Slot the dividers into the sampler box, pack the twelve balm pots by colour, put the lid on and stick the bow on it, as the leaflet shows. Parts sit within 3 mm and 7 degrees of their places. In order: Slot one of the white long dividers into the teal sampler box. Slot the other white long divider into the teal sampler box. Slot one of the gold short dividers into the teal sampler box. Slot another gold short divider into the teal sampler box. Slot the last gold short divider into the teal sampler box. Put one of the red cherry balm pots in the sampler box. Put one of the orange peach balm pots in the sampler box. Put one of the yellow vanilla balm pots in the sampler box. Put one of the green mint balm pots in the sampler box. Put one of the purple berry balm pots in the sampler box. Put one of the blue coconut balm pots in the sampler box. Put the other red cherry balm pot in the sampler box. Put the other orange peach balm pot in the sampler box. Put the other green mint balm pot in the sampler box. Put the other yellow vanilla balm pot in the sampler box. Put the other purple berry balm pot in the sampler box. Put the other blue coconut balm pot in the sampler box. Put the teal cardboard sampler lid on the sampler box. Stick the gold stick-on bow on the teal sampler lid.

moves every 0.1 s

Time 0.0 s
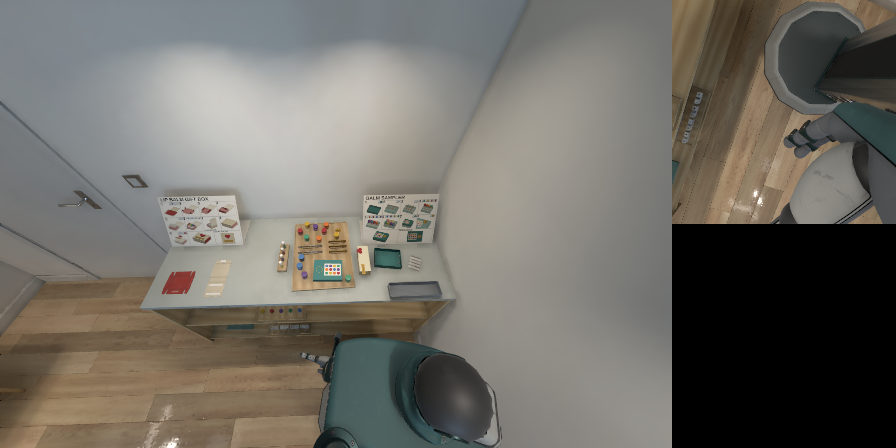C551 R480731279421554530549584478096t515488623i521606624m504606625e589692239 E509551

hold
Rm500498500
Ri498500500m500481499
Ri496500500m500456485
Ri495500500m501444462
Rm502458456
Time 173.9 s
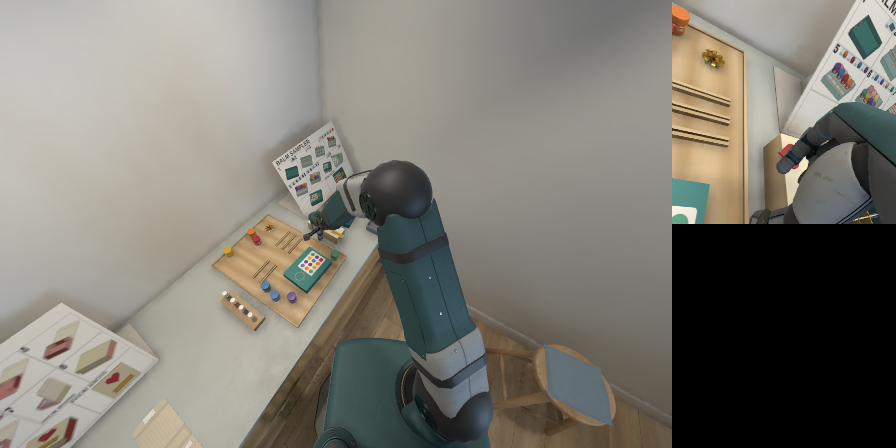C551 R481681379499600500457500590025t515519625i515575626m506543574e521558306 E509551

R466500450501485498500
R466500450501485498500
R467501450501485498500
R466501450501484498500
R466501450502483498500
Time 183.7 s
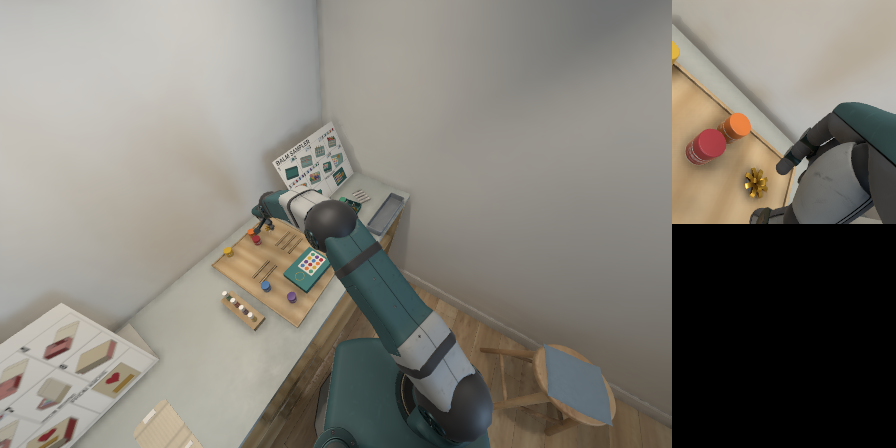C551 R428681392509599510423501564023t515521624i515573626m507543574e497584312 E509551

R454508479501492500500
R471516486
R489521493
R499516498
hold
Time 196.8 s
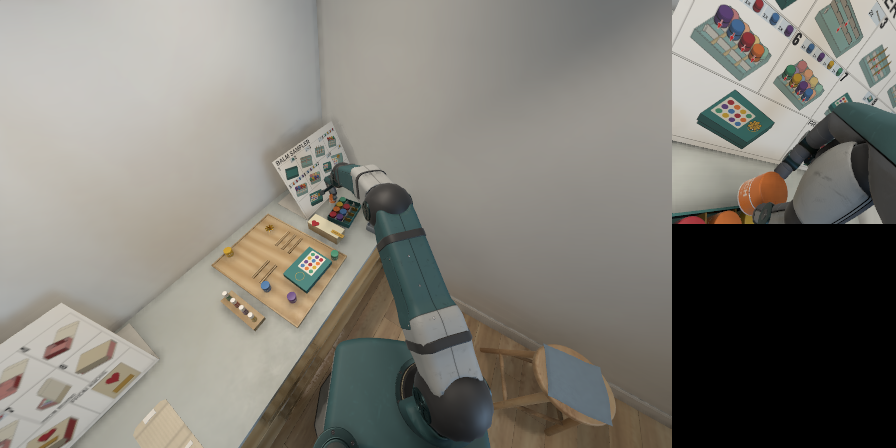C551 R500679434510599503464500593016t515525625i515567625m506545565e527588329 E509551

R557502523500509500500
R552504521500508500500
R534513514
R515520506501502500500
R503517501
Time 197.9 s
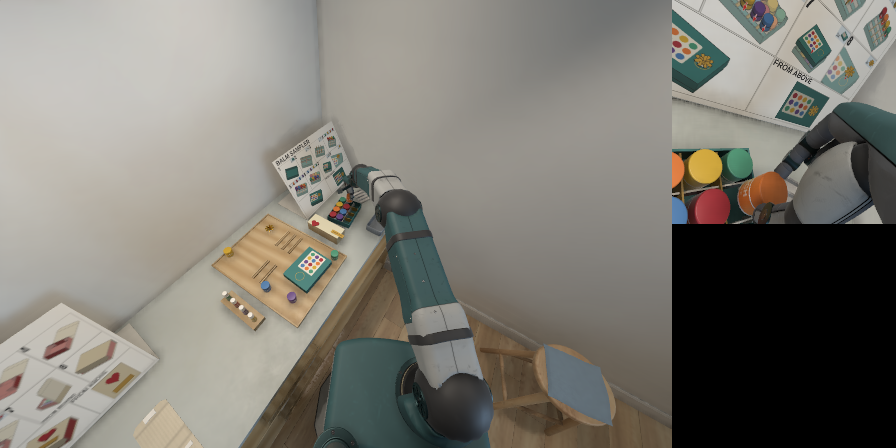C551 R518686441510599503473500596016t515525625i515567625m506545565e536597334 E509551

R500502500499499499500
R500505500499499499500
R500510500
R500514500
R500514500
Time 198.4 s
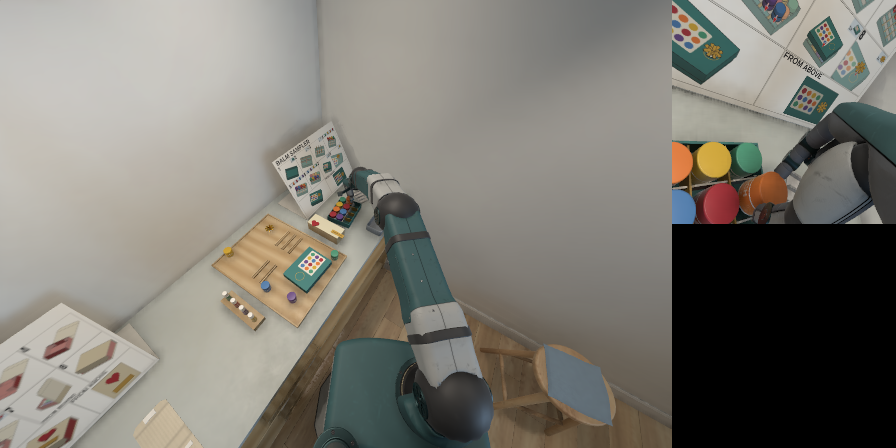C551 R518691441511599502471501596016t515525625i515567625m506545565e535600334 E509551

R500514500
R500515500
R500512500
R500506500
hold
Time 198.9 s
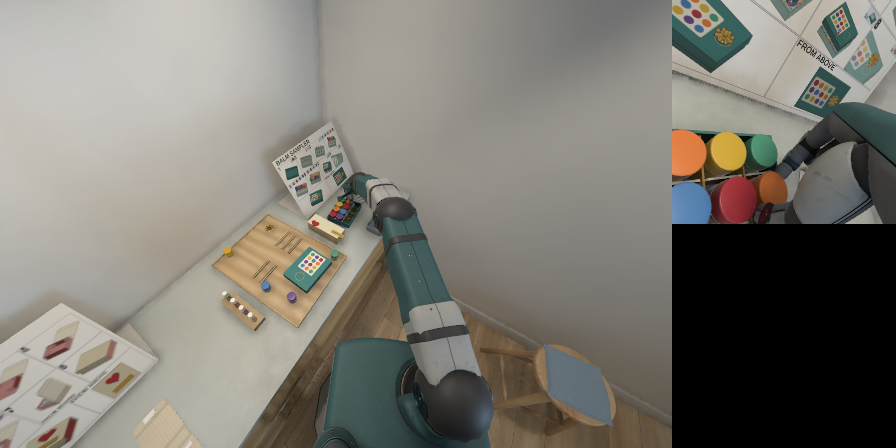C551 R518696441511599502471501596016t515525625i515567625m506545565e535604335 E509551

hold
R500500500t501506499i501494499
Rt500502500i500498500
Rt500499500i500501500
Rt500497500i500503500
Rt500496500i500504500
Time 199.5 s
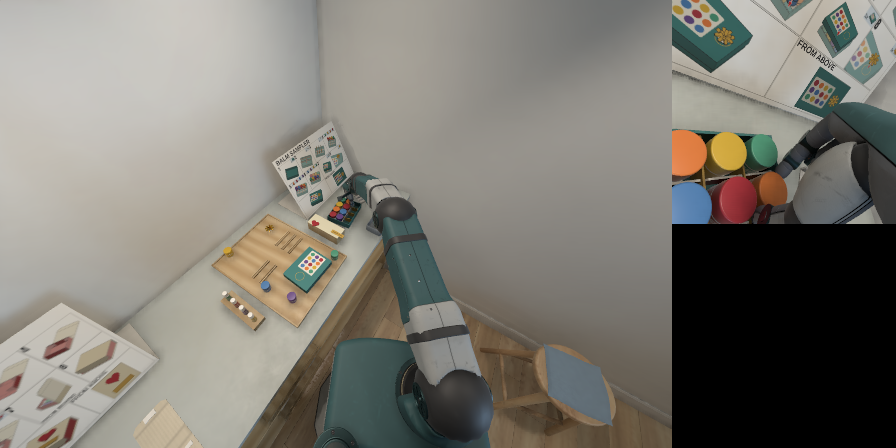C551 R518696441511599502471501596018t515523625i515569626m506545565e535604335 E509551

hold
hold
Ri500502500
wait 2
R500498500
R500486500i500502500
R499473499t500498500i500503500m500500502
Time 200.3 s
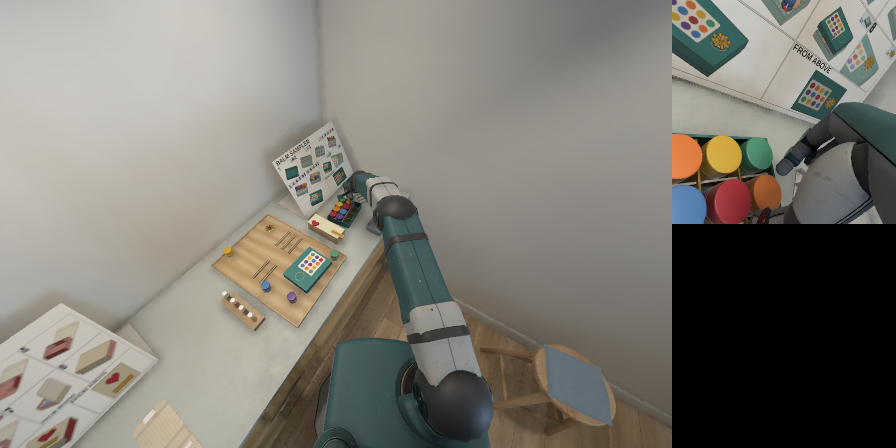C551 R518692441511599502471501596024t515520625i515573626m506545565e535602335 E509551

R498463489500500501500m500499505
R495464476500501502500m500500506
R491476461499502503500m500500506
R488491450499502503500t501500500m500500505
R487499444498501504500
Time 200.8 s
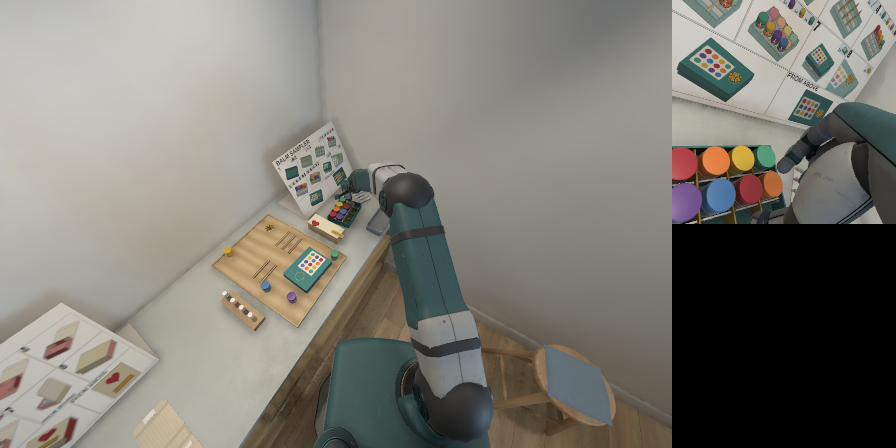C551 R514681427507600503473500596026t515519625i515575626m506544572e534580327 E509551

R487499442498501504500
R486499442498501504500
R486500442498501504500
R485500442498501504500
R486499442498501504500
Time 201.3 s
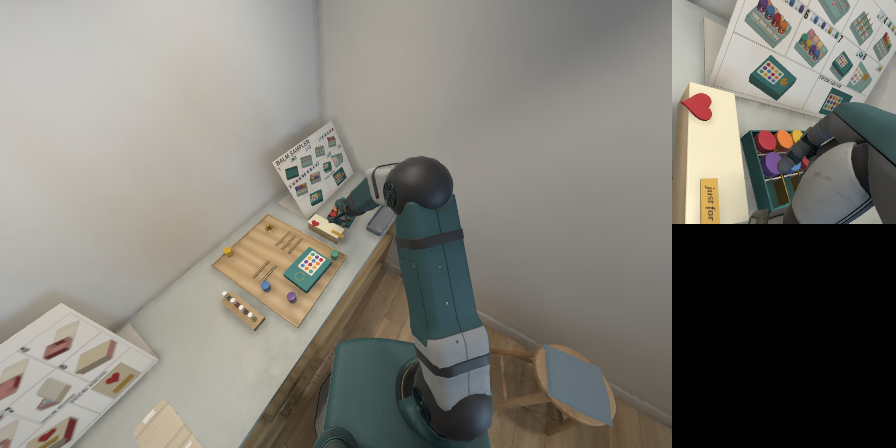C551 R506680395500600501475499597026t515519625i515575626m506544574e532562314 E509551

R486500443498500504500
R486501444498499504500
R486505447498499503500
R487510453498499503500
R491517471
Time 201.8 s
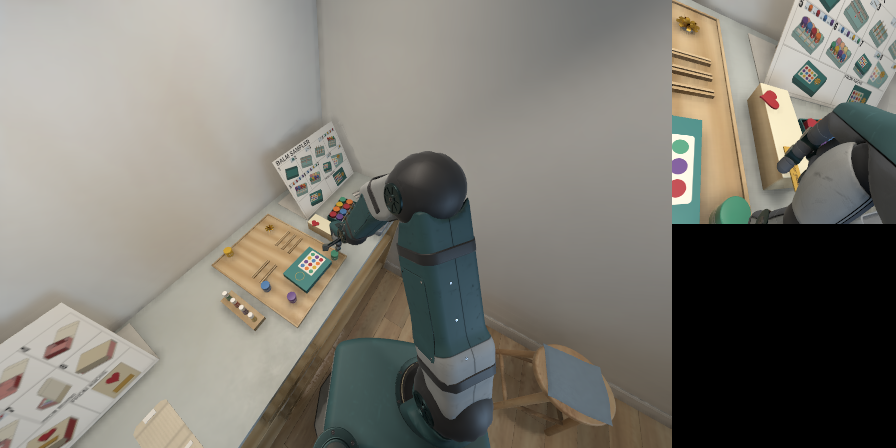C551 R500682371494600499474499597026t515519625i515575626m506544574e529553304 E509551

R495521489
R498516499
R499507500
hold
R500499500500500500500
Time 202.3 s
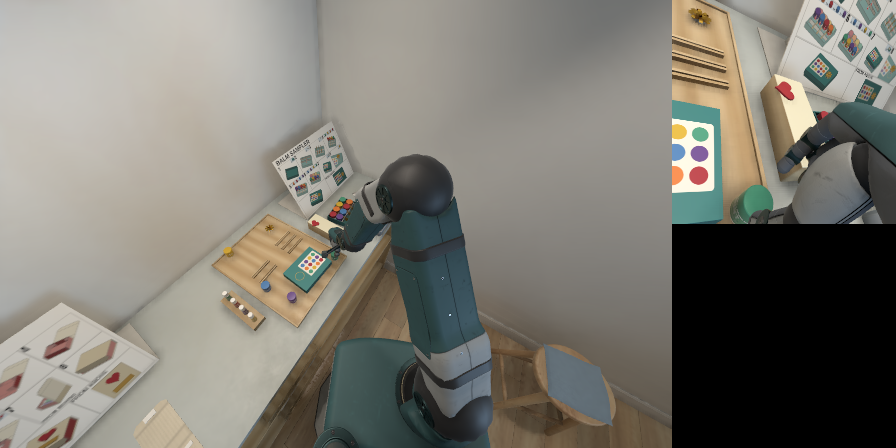C551 R499688368493600498474500596026t515519625i515575626m506544574e527556306 E509551

R500501500
R501507500
R501513499
R501515499
R501513500t500506500i500494500
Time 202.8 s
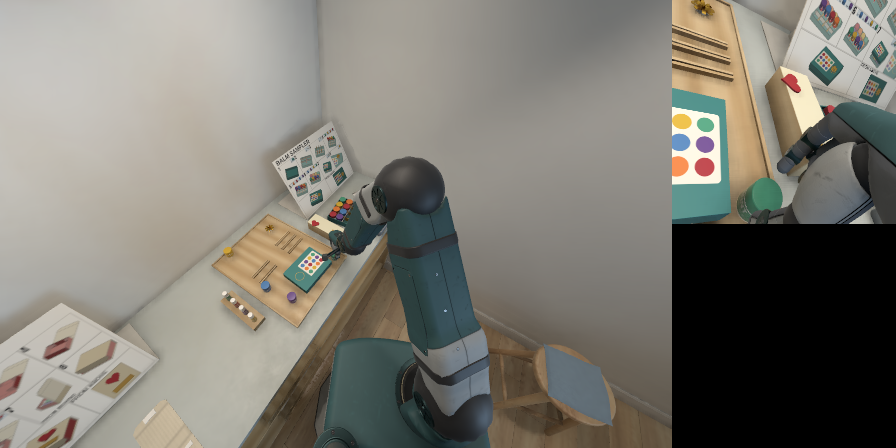C551 R499693368494600498474500597026t515519625i515575626m506544574e526559309 E509551

R501509500
R500505500t500506500i500494500
Rt500505500i500494500
Rt500505500i500494500
Rt500502499i500497499
Rt500506498i501493498m500500499
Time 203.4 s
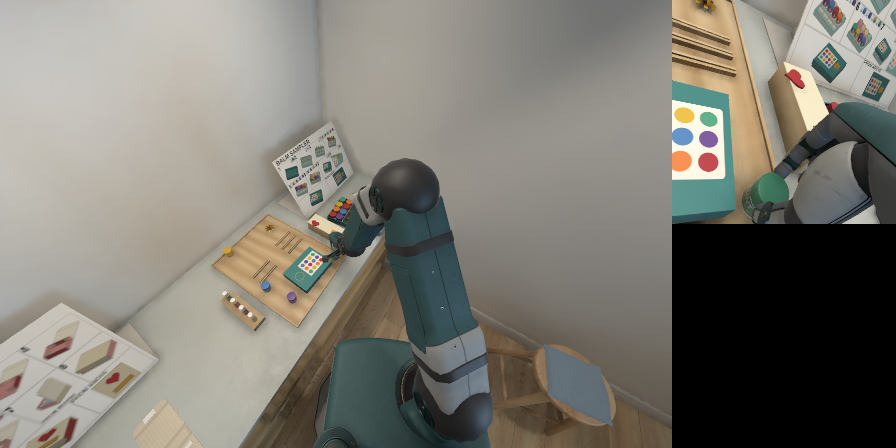C551 R499695368493600498474500597016t515525625i515568626m506544574e526561311 E509551

R501498500t500507498i501493498m500500497
R501486500t501508498i501493498
R501472502m500500497
R503463510500502500500m500500497
R506463520500503500500t500507499m500500497
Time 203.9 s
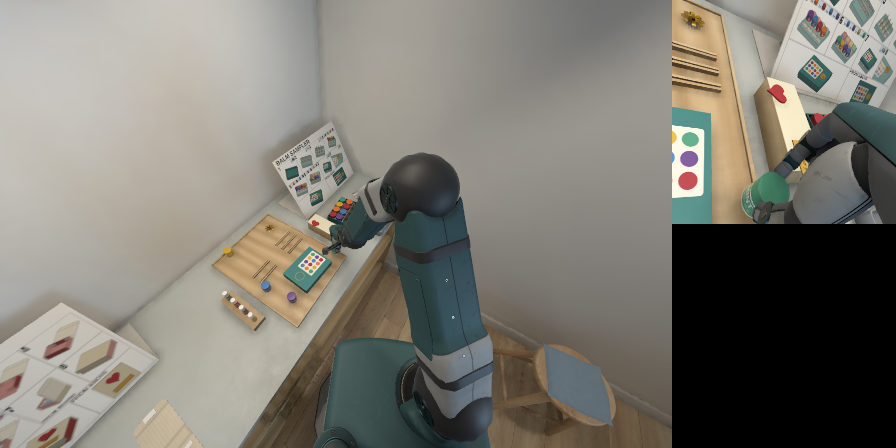C551 R500683370493600498475500597015t515526624i515568625m506544569e528555305 E509551

R510476534500505500500
R513490545500506500500m500500497
R516500551500506500500
R517501552500506500500
R518501552500506500500m500501498
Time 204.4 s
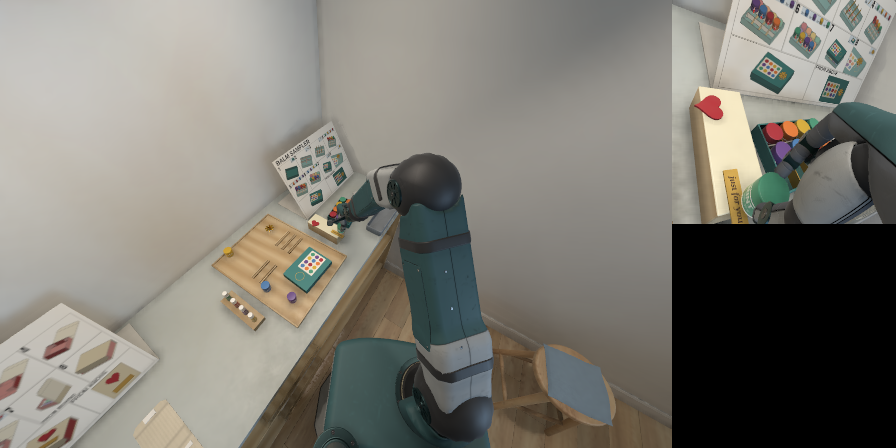C551 R507679393493600498485501599015t515525625i515568625m507544566e532558310 E509551

R517501552501505500500
R516504549501504500500
R514507544501504500500
R509513527
R505518510
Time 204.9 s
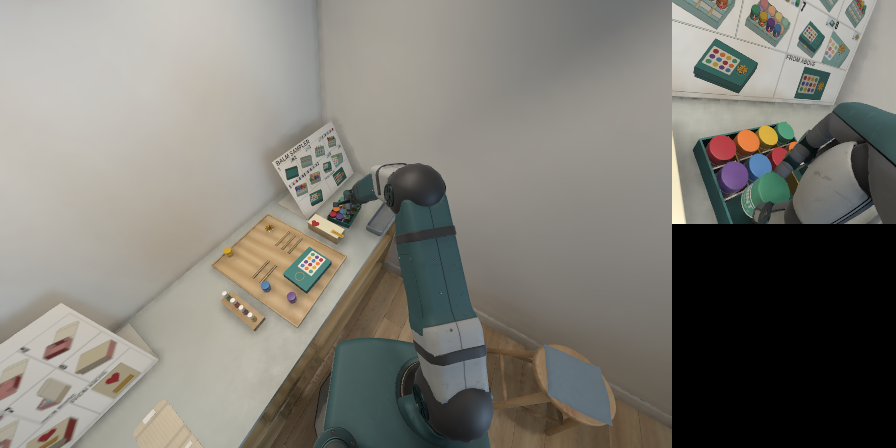C551 R513684413493600499491501600016t515525625i515568625m507545564e535571321 E509551

R502514501
hold
hold
hold
R500501500
R500504501499499499500
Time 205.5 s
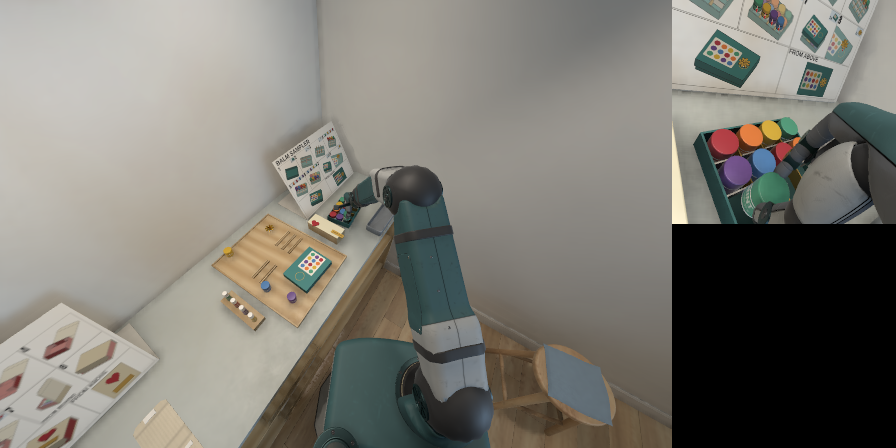C551 R514686413493600499491500600016t515525625i515568625m507545564e535573323 E509551

R500508501
R500513500
R500514499
R500513499
R500514500
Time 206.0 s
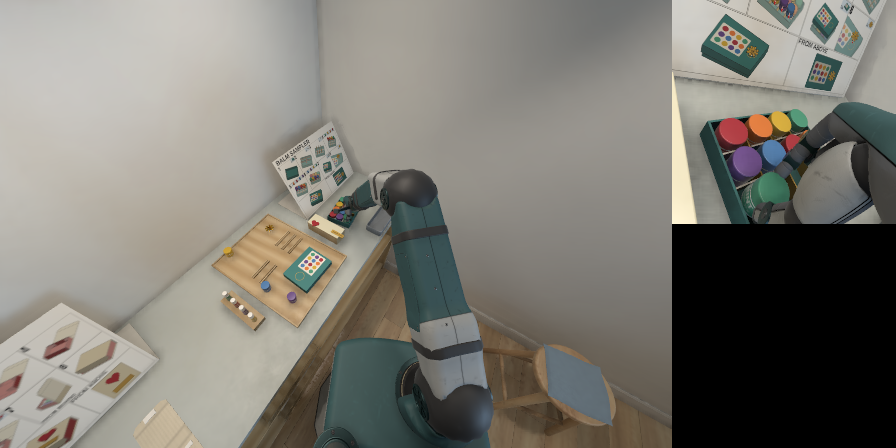C551 R514692413494600498491501600016t515525625i515568625m507545564e534577325 E509551

R500514501
R501510500
hold
Rt501508498
hold
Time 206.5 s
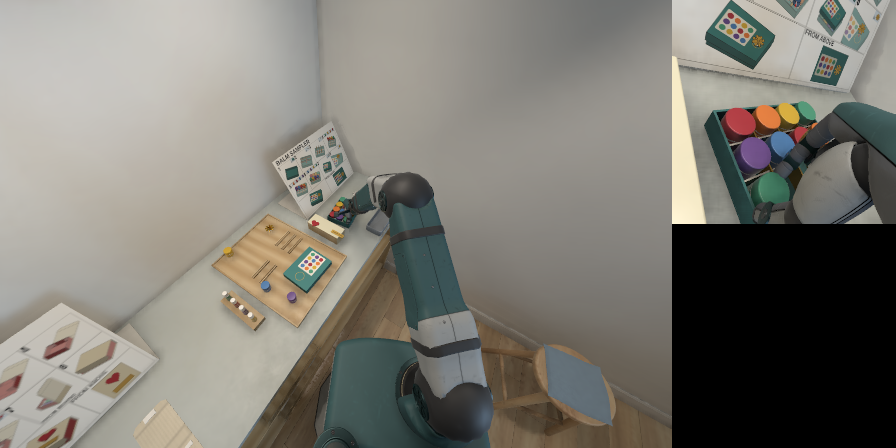C551 R514696414494600498491501600016t515526625i515568625m507545564e534579327 E509551

Rt501506499i500495499
Rt500502500i500498500
Rt500498500i500501500
Rt500496500i501503500
Rt500496500i501503500
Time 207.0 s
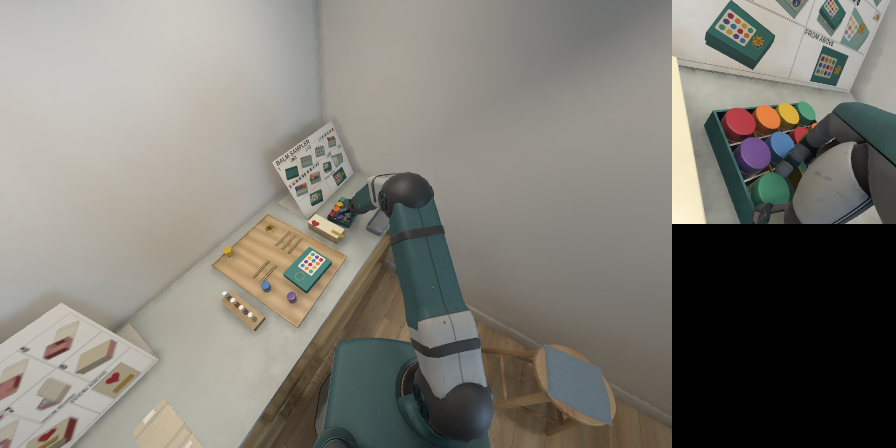C551 R514696414494600498491501600019t515524625i515569625m507545564e534579326 E509551

Ri500503500
Ri500501500m500499504
Rm500499507
R500498500m500499507
R500486500m500500505
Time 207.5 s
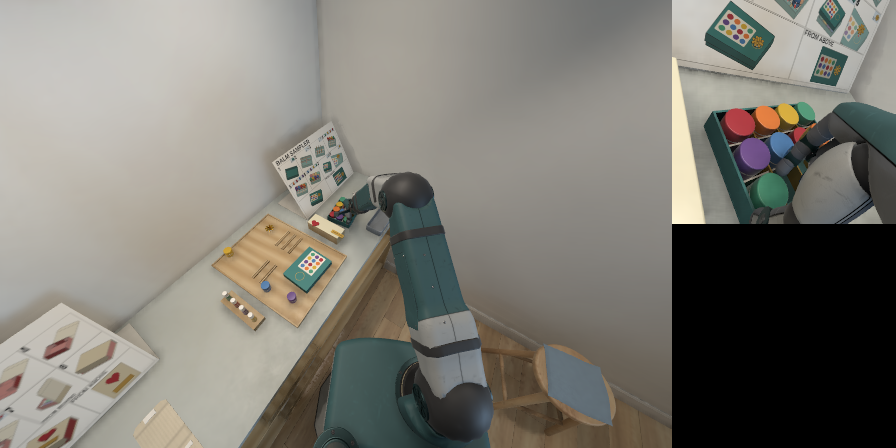C551 R514695413494600498491501600022t515521625i516572625m507544571e534579326 E509551

R498473500t500498500i500503500m500500503
R491463497500498500500
R480463493500496499500
R465475488500492499500m500500501
R453491483500489498500
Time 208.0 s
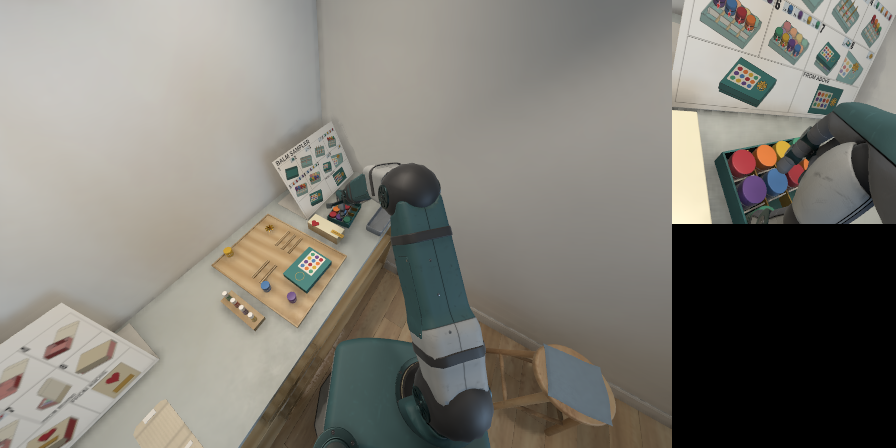C551 R503680410495600499483501598025t515519625i516575625m507544574e531570320 E509551

R446500481500487498500
R445501480501487498500
R446500481501487498500
R445500481501487498500
R444501480501487499500
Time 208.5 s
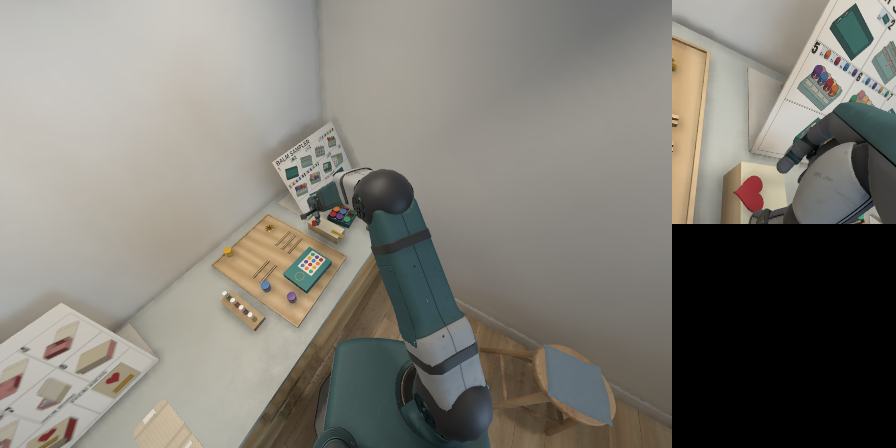C551 R476681401499600499460500592025t515519625i516575625m507544574e520570316 E509551

R444500480501488499500
R444500480501488499500
R444500481501487499500
R445501480501488498500
R445500480501488499500
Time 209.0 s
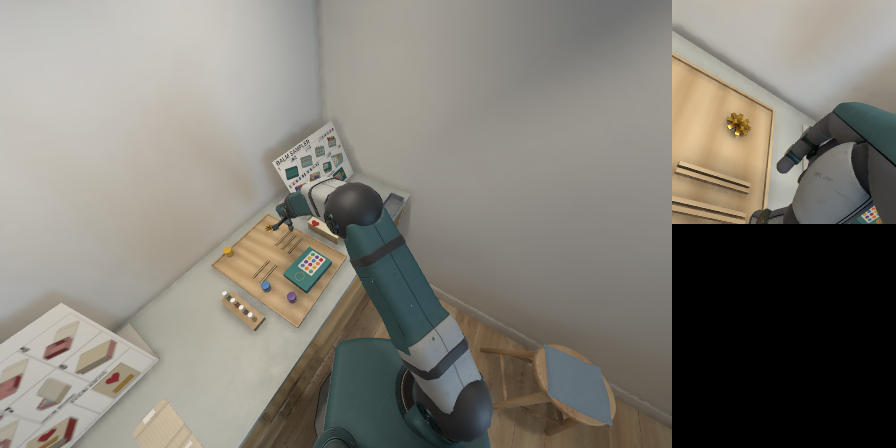C551 R449681392502600501441500581025t515519625i516575625m507544574e508573313 E509551

R445501479501488499500
R445500480502488499500
R445500480502488499500
R445499480502489499500
R446499480502489499500
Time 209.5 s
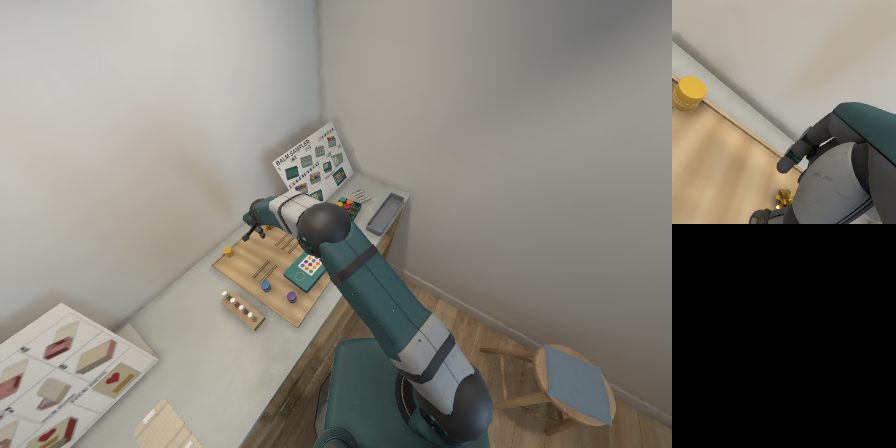C551 R421681382505600505426500567025t515519625i516575625m507544574e496581309 E509551

R446500480502489499500
R446500480502490499500
R447501480501490499500
R451505481502491499500
R458510484502492500500
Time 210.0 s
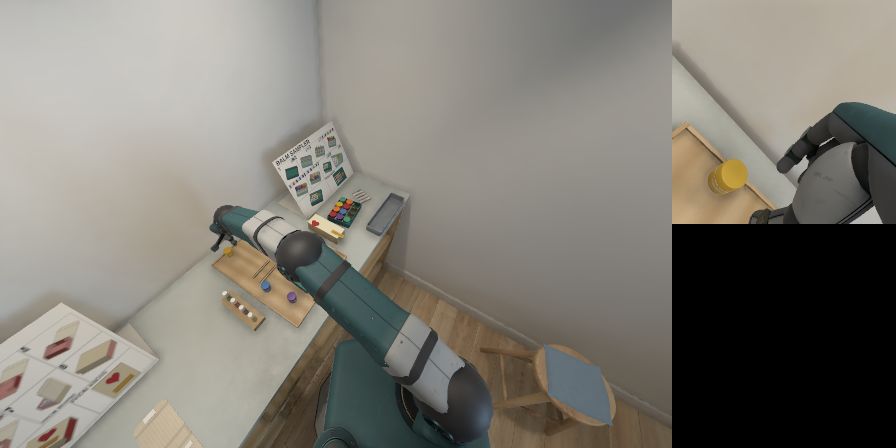C551 R395682373506599508415501552025t515519625i516575625m507544574e484597305 E509551

R474517490
R489520496
R498514500
hold
R500500500
hold
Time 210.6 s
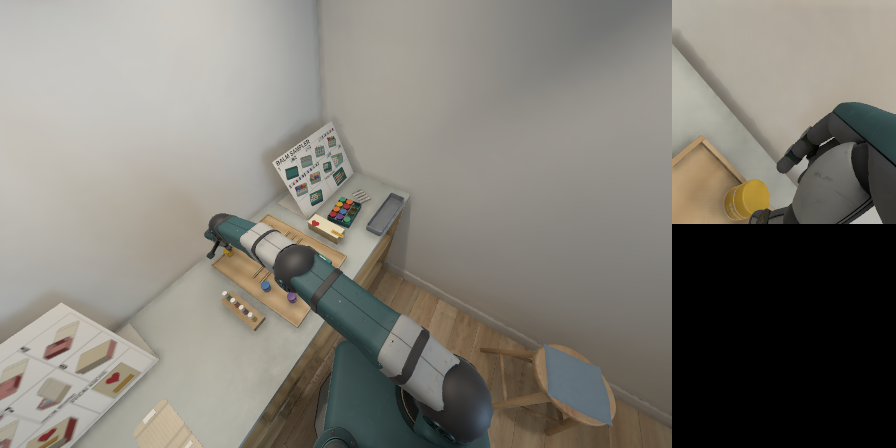C551 R390689372505599509414500551025t515519625i516575625m507544574e481608304 E509551

R500501500
R500506500
R500512501
R500515501
R500512501t500506500i499495500
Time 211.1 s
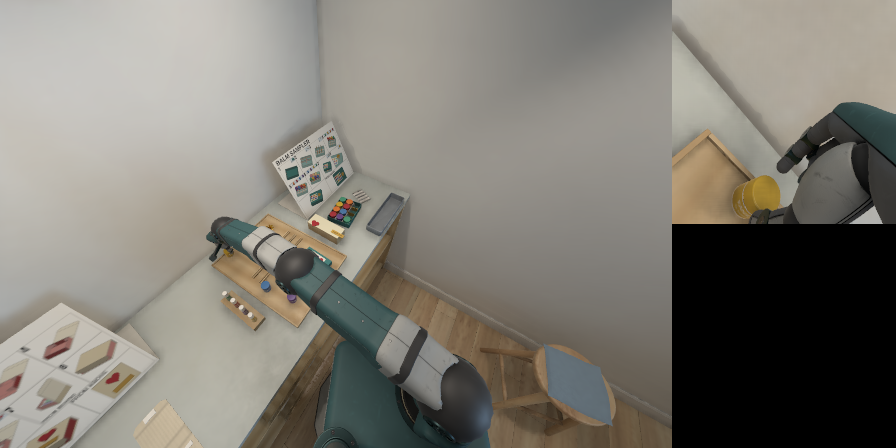C551 R390693372505599509414500551025t515519625i516575625m507544574e480611304 E509551

R500508500
R500504500i500495500
Rt500505500i500495500
Rt500505500i500495500
Rt500501500i500499500
Rt500505499i501495499m500500499
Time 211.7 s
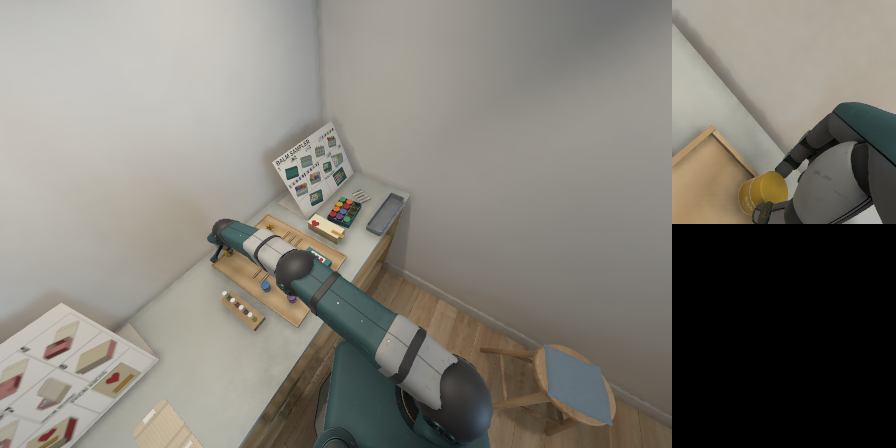C551 R390695372505599509414500551016t515525625i515569626m507544574e480613305 E509551

R500497500t500507498i501493498m500500497
R501484500
R503469500t501508498i501492498m500500497
R513462504500501500500m500500497
R525465510500503500500m500500497
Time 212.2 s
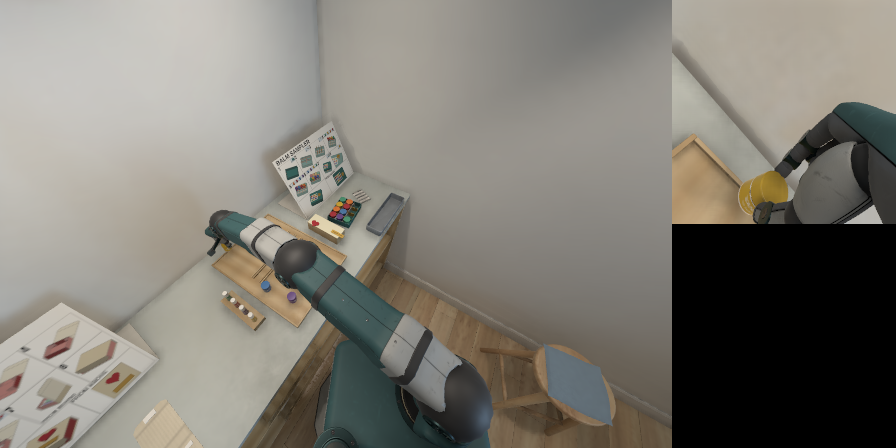C551 R394683374505599509414500552015t515526624i515568625m507544570e482604305 E509551

R539477516500505500500
R550490520500507499500m500500497
R555498521499508499500
R555499522499508499500
R555499523500508500500m500501498
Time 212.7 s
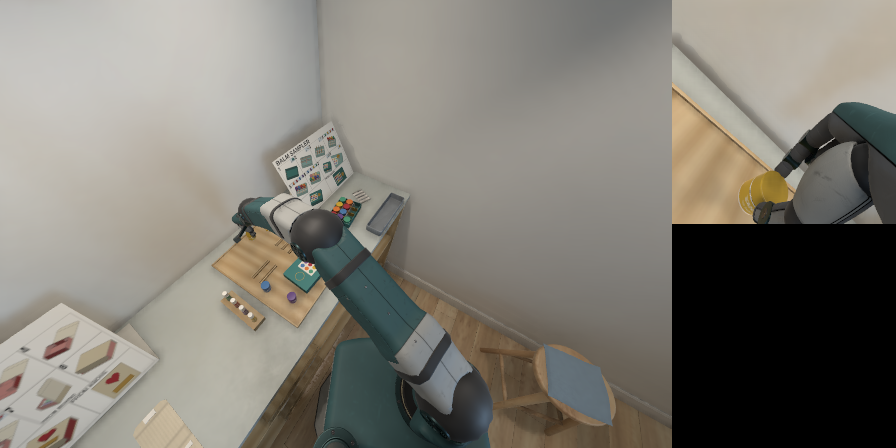C551 R419679383506599508422500562015t515526624i515568625m507544566e492584308 E509551

R555500523500509500500
R555500522500509500500
R554500522499509499500
R554500523500509499500
R555500523500509499500
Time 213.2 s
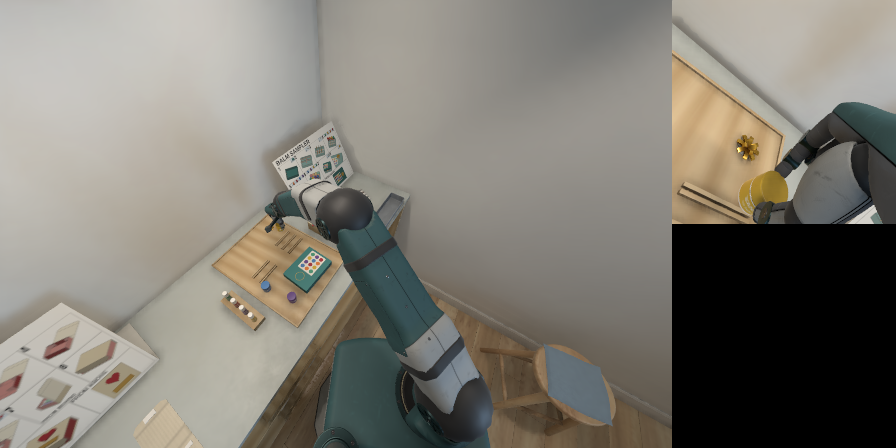C551 R446679394507599507432500574015t515526624i515568625m507545565e504576312 E509551

R555500523500509500500
R555500523500510500500
R555500523500510500500
R555500522500509499500
R556500522500509499500
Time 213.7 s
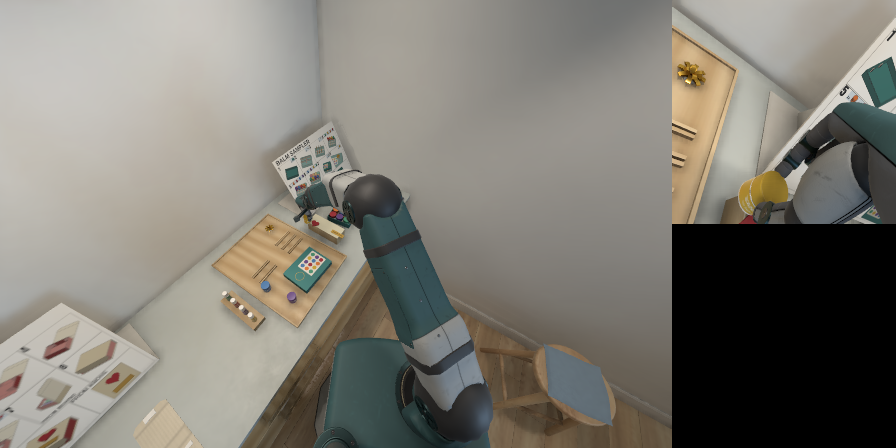C551 R473679404509599506446500584015t515526624i515568625m507545565e516572316 E509551

R556499522500510500500
R556499523500510500500
R556499523500510500500
R556499523500510500500
R556500522500510500500
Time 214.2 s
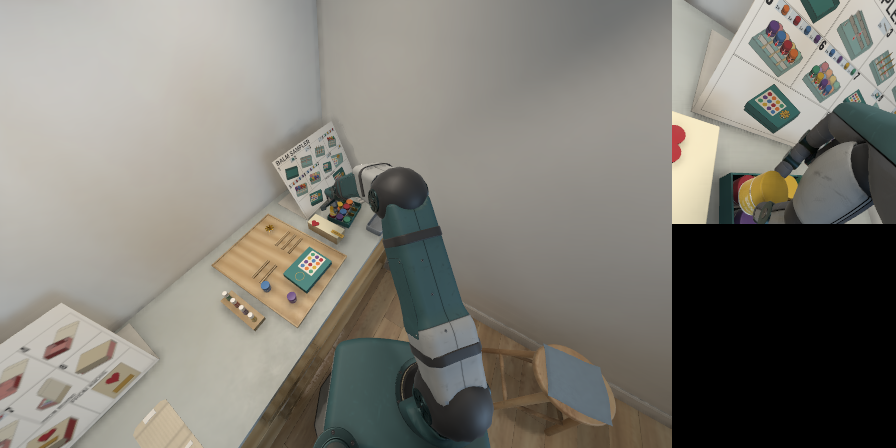C551 R501679415509599504462500592015t515526624i515568625m507545565e528572320 E509551

R554501521500509500500
R549505519500508499500
R532514512500505500500
R514521505
R503516500
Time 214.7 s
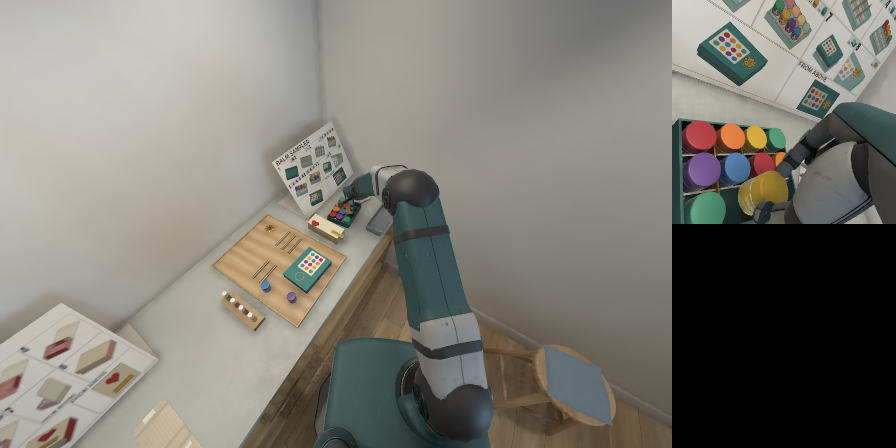C551 R517685421510599503471500596015t515526624i515568625m507545565e535577325 E509551

R501507500
hold
R501500500500500500500
hold
R500501499
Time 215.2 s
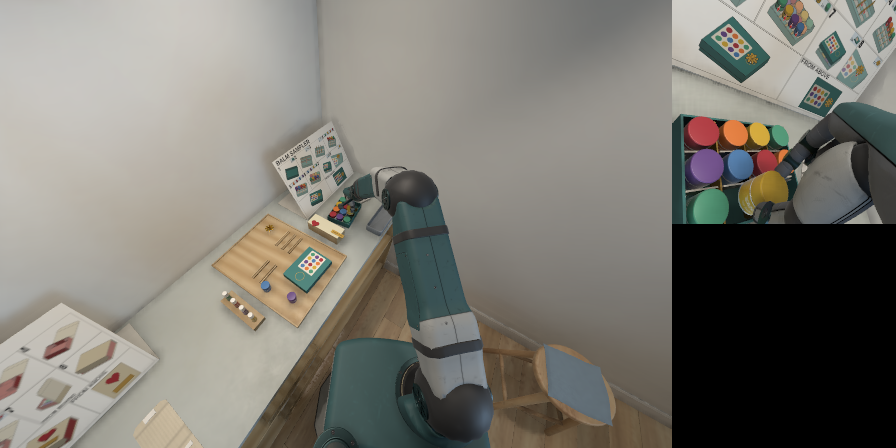C551 R517686422510599503471500596015t515526624i515568625m507545565e535578326 E509551

R500503498500499499500
R500509498
R500513499
R500515500
R500513500501500500500
